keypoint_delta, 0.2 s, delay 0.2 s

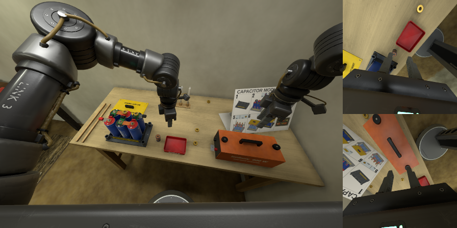R 366 375 281, 0 100 0, -48 0 -88, 37. L -12 466 349, 0 100 0, 18 0 -98, 38. Base. Camera 674, 0 76 65, 100 0 0

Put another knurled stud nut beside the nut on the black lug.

R501500502500501499500500499 L500500501501501499501501499 B500500411
